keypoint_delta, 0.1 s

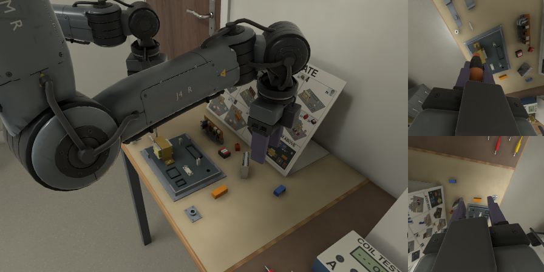R 125 397 450, 0 100 0, -61 0 -79, 52. L -142 431 689, -1 100 -1, 100 1 -4, 28. Base. Camera 630, 0 63 78, 100 0 0

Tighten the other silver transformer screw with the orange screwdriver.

R500500500 L499503500472500500530500505 B500500500
